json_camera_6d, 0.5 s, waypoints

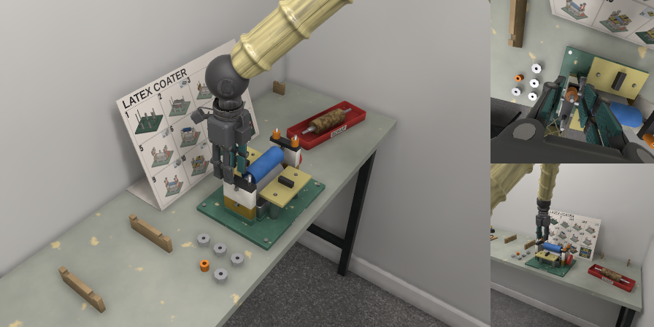R -34 11 995, 0 77 64, 61 -51 61, 35. Base. Camera 792, 0 -77 -63
{"arm": {"position": [-0.034, 0.011, 0.995], "rotation": [-0.794, -0.385, 0.471, 0.608, -0.505, 0.612], "gripper": 0.035}, "base": [0.000, 0.000, 0.000]}

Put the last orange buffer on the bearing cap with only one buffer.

{"arm": {"position": [-0.052, -0.008, 0.912], "rotation": [-0.794, -0.385, 0.471, 0.608, -0.505, 0.612], "gripper": 0.035}, "base": [0.000, 0.000, 0.000]}
